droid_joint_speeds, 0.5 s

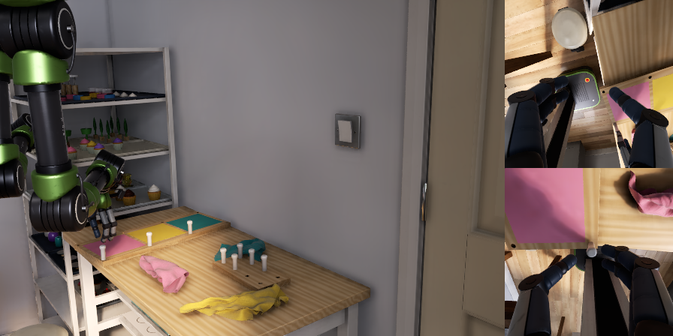R joints -51 -4 105 30 -74 129, 290 123 875, 0 0 -100, 18 -98 0, 36, tips 0 -27 145, 12 26 147, -12 26 146. L joints 65 -22 134 -139 104 -72, 241 401 961, 0 0 -100, 94 -35 0, 60, tips 0 39 145, 12 -38 146, -12 -37 146. Torso joints 710. Base. Camera -204 -1303 1383, 59 78 -21, 80 -60 -3

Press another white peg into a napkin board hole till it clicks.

[0.42, -0.07, 0.19, 0.11, -0.24, -0.17, 0.72, 0.000, 0.000, 0.000, 0.000, 0.000, 0.000, 0.000, 0.000, 0.000, 0.00, 0.00, 0.00, 0.00, 0.00, 0.00, 0.52, 0.000, 0.000, 0.000, 0.000, 0.000, 0.000, 0.000, 0.000, 0.000, 0.000, 0.000, 0.000, 0.000]
